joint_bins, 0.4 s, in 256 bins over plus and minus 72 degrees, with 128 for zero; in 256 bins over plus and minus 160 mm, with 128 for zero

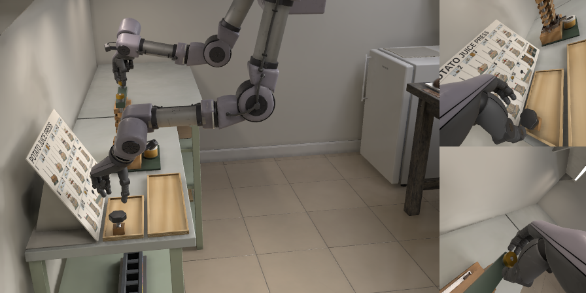R joints 21 5 80 -27 -83 61, 550 -402 288, -1 0 -100, 45 -89 0, 33, tips 14 22 124, 23 70 126, 5 70 124, -12 42 56, -28 40 51. L joints 5 1 82 27 -59 -45, 482 212 127, 0 0 -100, -79 61 0, 54, tips 15 -12 124, 24 -81 125, 5 -81 125, -11 -40 66, -27 -38 59. Torso joints 710. Base. Camera 205 1438 757, -1 -93 -37, -100 2 -2

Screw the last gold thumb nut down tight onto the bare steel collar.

116 148 148 187 149 53 89 129 129 128 128 128 128 128 129 129 128 127 134 128 127 133 128 128 128 128 128 128 144 128 128 128 128 128 128 128 128 128 128 128 128 128 128 128 128 128 128 128
